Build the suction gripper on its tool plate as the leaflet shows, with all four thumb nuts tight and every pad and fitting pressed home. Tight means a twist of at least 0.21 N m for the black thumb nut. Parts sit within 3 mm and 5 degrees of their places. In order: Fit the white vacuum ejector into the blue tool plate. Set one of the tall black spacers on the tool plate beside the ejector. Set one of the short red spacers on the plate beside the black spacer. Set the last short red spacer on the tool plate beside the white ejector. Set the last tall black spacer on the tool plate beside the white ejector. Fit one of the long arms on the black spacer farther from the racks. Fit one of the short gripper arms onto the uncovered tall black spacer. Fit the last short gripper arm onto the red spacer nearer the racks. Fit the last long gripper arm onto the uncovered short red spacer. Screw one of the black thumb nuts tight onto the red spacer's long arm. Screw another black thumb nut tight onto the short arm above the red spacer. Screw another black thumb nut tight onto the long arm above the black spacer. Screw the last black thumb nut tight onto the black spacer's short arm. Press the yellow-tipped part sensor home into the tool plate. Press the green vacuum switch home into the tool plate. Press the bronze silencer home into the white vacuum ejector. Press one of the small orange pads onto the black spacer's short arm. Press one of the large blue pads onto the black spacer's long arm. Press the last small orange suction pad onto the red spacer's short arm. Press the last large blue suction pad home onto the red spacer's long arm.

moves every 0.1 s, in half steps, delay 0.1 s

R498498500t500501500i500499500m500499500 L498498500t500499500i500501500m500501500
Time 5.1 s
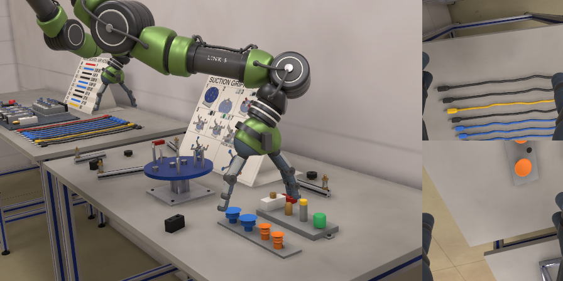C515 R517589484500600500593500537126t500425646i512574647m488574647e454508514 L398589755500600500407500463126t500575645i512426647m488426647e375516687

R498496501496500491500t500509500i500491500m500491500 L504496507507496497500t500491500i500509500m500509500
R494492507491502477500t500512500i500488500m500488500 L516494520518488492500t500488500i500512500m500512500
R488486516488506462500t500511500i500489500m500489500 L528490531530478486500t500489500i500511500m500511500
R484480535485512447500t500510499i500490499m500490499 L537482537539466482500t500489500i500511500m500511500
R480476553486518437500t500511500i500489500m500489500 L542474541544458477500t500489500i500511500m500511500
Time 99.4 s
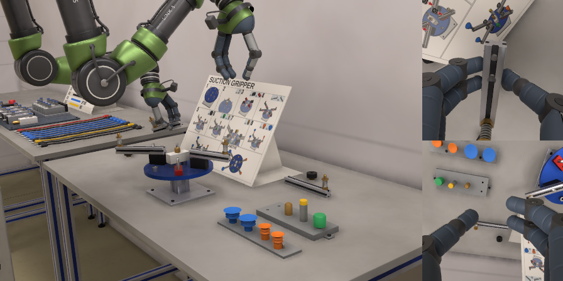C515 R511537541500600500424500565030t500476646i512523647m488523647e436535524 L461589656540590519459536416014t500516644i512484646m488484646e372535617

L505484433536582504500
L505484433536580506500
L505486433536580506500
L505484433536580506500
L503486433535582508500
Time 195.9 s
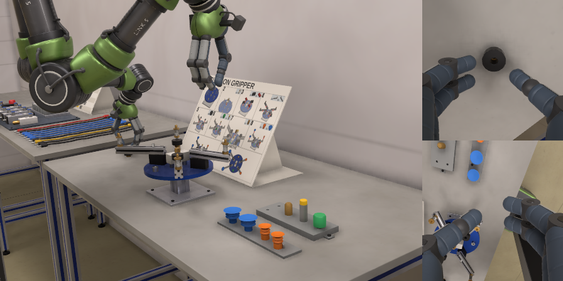C515 R497537515500600500442500419023t500480645i512520647m488520646e421535513 L420611689500600500410500544036t500527645i512474647m488474647e373536624

L493536496
L495532497t500496500i500505500m500505500
L497522497t500495500i500506500
Lm500506500
L498504500t500495500i500506500m500506500
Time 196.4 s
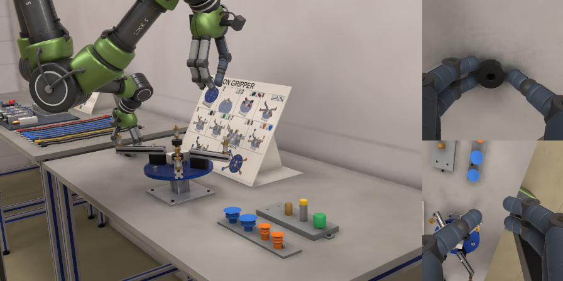C515 R497537515500600500442500419023t500480645i512520647m488520646e421535513 L418618688499600500410500543029t500524645i512478647m488477647e374536625

Lt500495500i500506500m500506500
Lt500495500i500506500m500506500
Lt500499499i500502499m500502499
Lt500495498i500504498m500505498
Lt500491496i500507497m500507497
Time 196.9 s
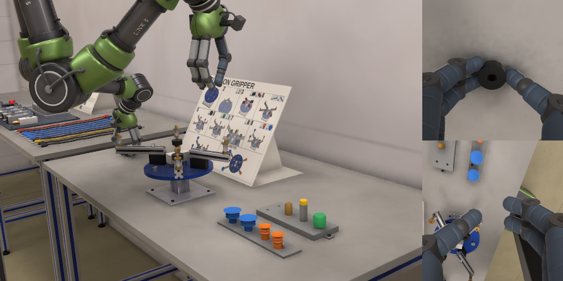C515 R497537515500600500442500419023t500480645i512520647m488520646e421535513 L418618688500600500410500544023t500521646i512482647m488481647e374536625

L500486498500498498500t500488496i500508497m500509497
L502466492503494497500
L508440473511482490500
L517418442520464478500t500490497
L528412414524448467500
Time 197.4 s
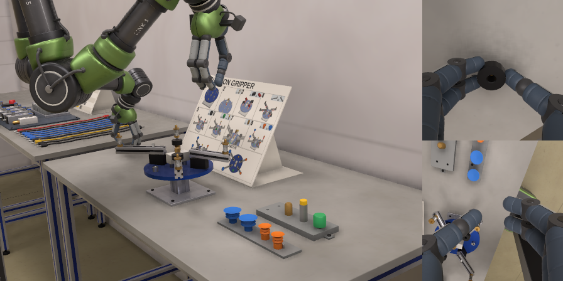C515 R497537515500600500442500419023t500480645i512520647m488520646e421535513 L420612686503600504407501538021t500520645i512483647m488481647e372536623

L532418397521438455500
L534430389511434451500
L536440387500432449500
L539448386485432451500
L539454384472434452500
